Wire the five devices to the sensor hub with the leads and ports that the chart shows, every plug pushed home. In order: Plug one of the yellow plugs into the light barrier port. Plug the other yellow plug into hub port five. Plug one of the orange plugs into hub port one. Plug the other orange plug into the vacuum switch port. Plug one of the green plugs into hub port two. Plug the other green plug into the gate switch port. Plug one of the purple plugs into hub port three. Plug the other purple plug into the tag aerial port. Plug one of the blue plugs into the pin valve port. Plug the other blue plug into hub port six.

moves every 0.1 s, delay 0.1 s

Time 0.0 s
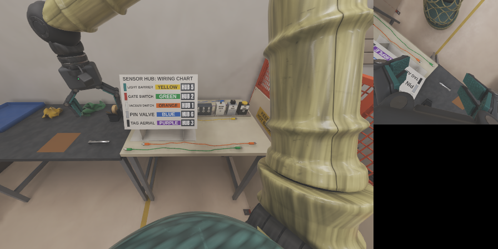C540 R423562343501600500409501459112e535467326

hold
R500498500
R500494500e500495500
R500489500e500489500
R500485499e500483500
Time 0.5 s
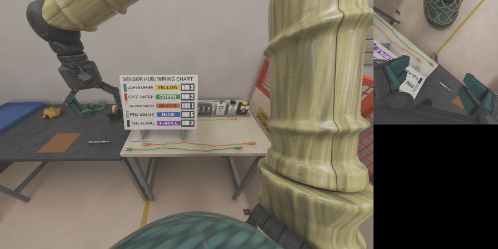C540 R423561343501600500409501459112e536467325

R500481499e500480500
R499476500e500478499
R499473500e501478499
R500474499e501478499
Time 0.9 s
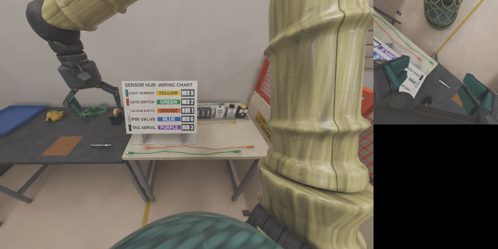C540 R423560343501600500409500459112e536467325

R500478500e500478500
R500480500e500478500
R500479500e500479500
R500478500e500479500
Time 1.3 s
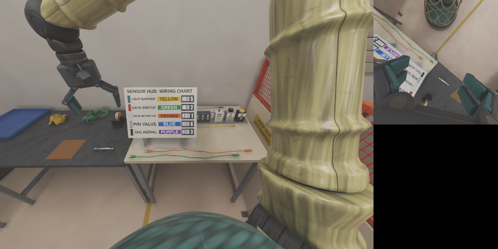C540 R423560343501600500409501459112e536467325

R500479499e500479500
R500479499e500479500
R500480500e500479500
R500479500e500479500
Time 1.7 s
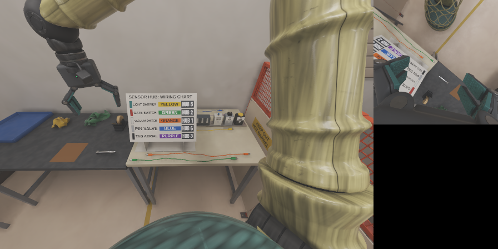C540 R423560343501600500409501459112e536467325

R500478500e500479500
R500478500e500479500
R500479499e500479500
R499480499e499479500
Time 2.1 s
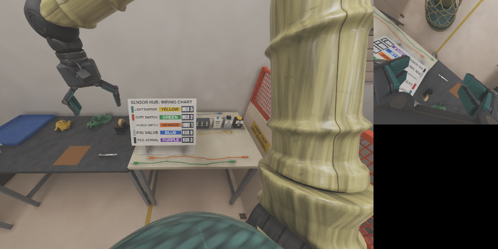C540 R423560343501600500409501459112e536467325

R499479500e499479500
R500480500e500479500
R500480500e500479500
R500479500e500479500
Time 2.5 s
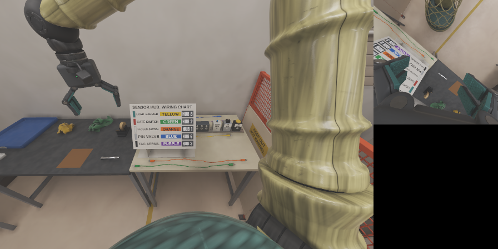C540 R423560343501600500409501459112e536467325

R500480500e500480501
R500484499e499481502
R500490499e499485502
R500494500e499492501
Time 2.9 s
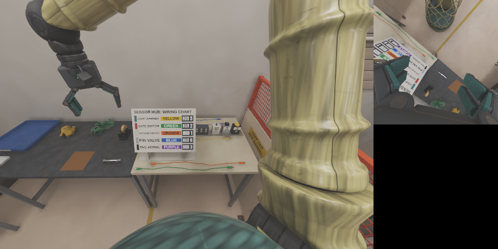C540 R423562343501600500409501459112e535467326

hold
hold
hold
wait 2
B504500501
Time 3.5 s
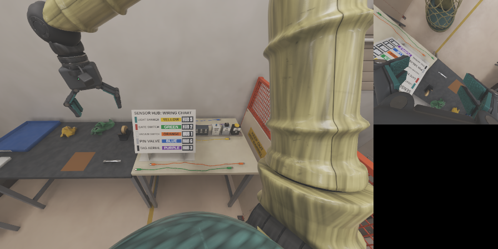C540 R423562343501600500409501459112e536467326

B512500505
B523500509
B533500514
B542501518
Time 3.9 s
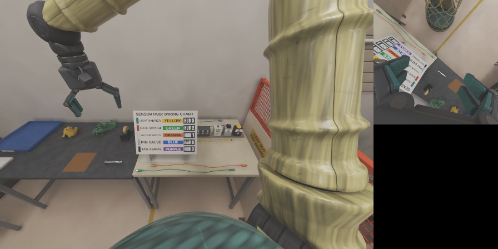C540 R423561343501600500409501459112e534467328

B550501521
R498501500 B555501521
B560501523
B562501524
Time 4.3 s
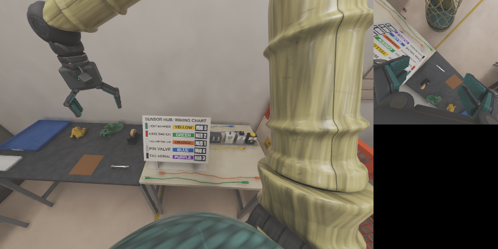C540 R423562343501600500409501459112e533467329

R498500501 B561501525
B558501524
B552501521
B546501519
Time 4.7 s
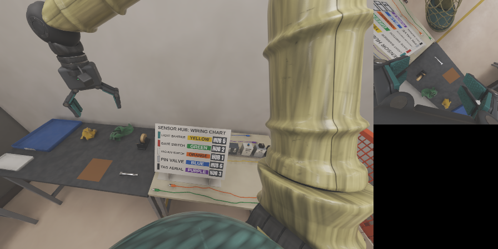C540 R422562343501600499409501459112e533467328

R502498498 B537501515
B527501510
B516500505
hold
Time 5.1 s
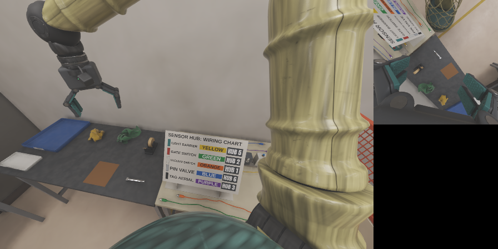C540 R423562343501600499409501459112e536467325

hold
R501499498
hold
hold
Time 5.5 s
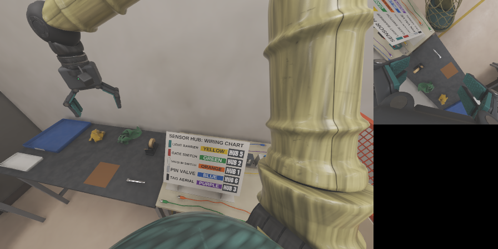C540 R423562343501600500409501459112e535467326

hold
hold
R508503503
R517507509
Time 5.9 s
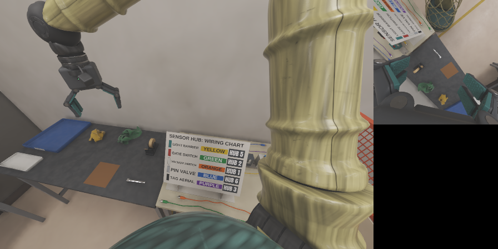C540 R423562343501600500409501459112e536468326

R530512517498499500500
R540515522497498499500e534510517
R546517524498498499500e538513518
R547519525498499499500e539513516
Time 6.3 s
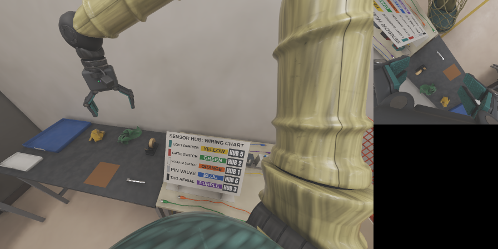C540 R437568351501600497410500457112e550471332

R546519525497499498500e538513514
R547518525497498498500e537514513
R547518525498498498500e537515511
R548519525498498498497e537517510
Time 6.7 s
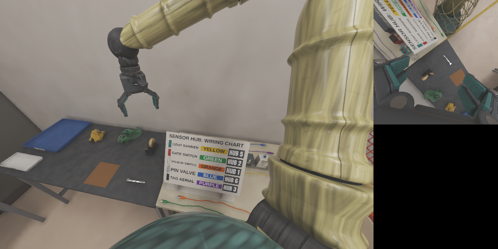C540 R457576361503600493411499455112e567478337

R547519525498499498500e535518510
R546520524498499497496e534518509
R546521523497498497500
R547522522497498497500
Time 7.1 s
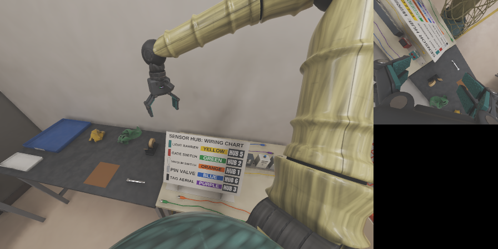C540 R478584372505599489412500453108e583486341

R547523521497498497500e532519505
R547524519497498497500e532521505
R545525517497498497500e529520504
R542525514497498497497e526519503
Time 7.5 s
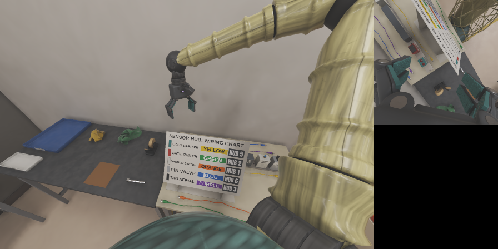C540 R498595380508598484413499450108e597495343

R536523510497499497500e521516503
R529520507498499497500e516513502
R520514505499499498500
R513509503499499498500
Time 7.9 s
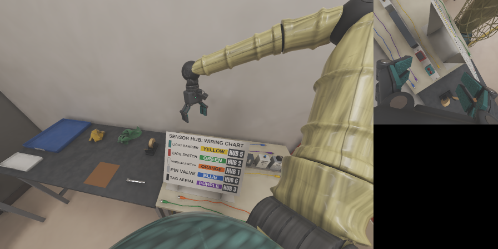C540 R513604384511597480414500448105e604501344

R506504501
hold
hold
hold
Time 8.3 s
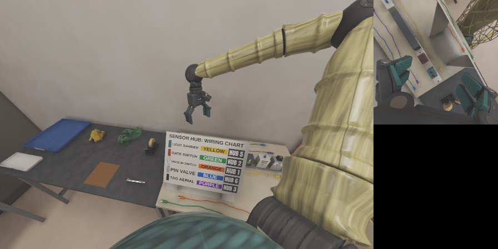C540 R515606385513597479415500448105e605502344

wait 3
R499499499
hold
hold
R499500500
R497504499500498500493
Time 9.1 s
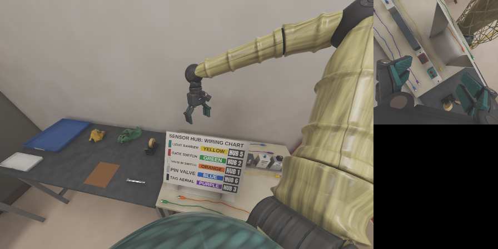C540 R515606385513597480415500448105e605502344

R493511498500495501500
R487522498500490501481
R481532498500486500500e477509521
R476539499500483500485e472513525
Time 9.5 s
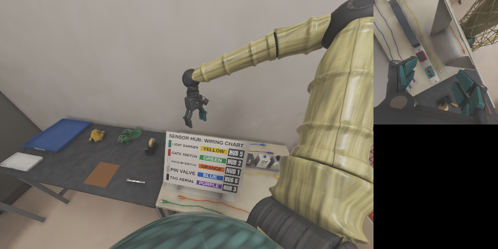C540 R510615384515597481422500437086e598504350

R475543499500482501500e470515526
R476544498500482502486e470515524
R478544498500482502500e470517523
R480545498501482502488e471519522
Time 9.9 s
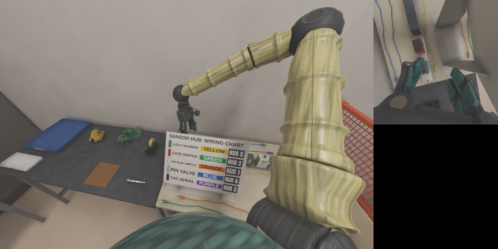C540 R500633383518597485442498419062e585510361

R483546498501483502500e473520521
R487547497501484501491e474520519
R491548497502485501500e475522518
R494548497502486501494e478522516
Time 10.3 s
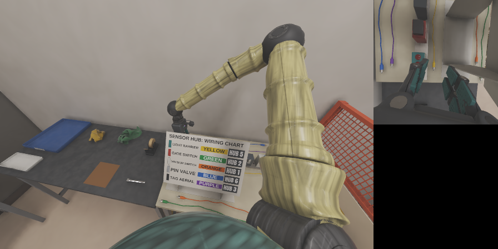C540 R494654382520597490463498407044e573520369

R498546497502488501500e481521514
R501541497502490501500e485519511
R503533497502492501500e488514508
R503525497502495500497e492511506
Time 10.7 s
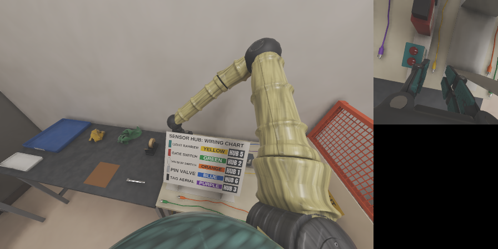C540 R494671381521598495478500402039e565528375

R503517498502497500500
R502510499
R501504499501499500500
hold
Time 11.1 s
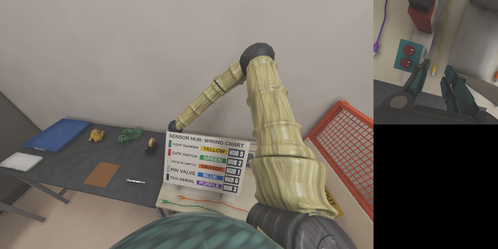C540 R495677381521598498481502402036e563530376

hold
hold
R501509500500500500497
R503519500501500500495
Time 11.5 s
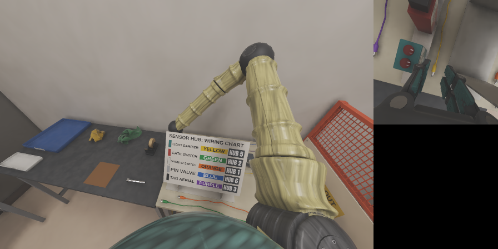C540 R496678381521598498482502402036e562531376

R505527499e493516507
R506530499502500500500e493520508
R507531499e492520507
R506527499e493518506
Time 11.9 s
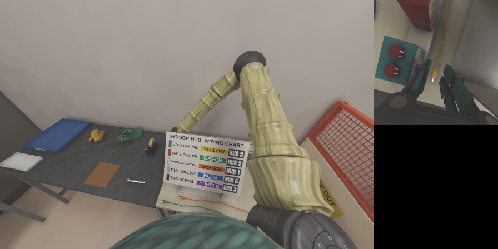C540 R498691380521598500481504402031e559538379

R504520499e496513504
R503514500e497509503
R502507500e498504501
Re500501500
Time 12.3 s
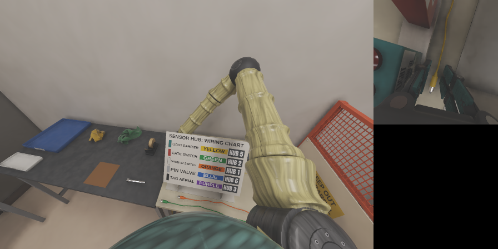C540 R500697380521598500482504402031e557543381

hold
hold
R500500499
R500502499
R500504500
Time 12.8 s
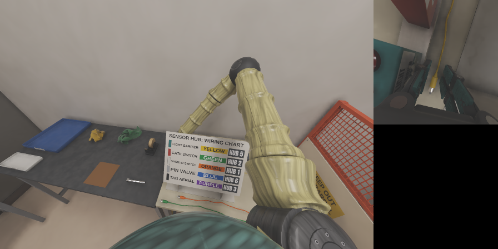C540 R500697380521598500482504402031e557542381

R499505500
R499505500
R500505500
R500500500
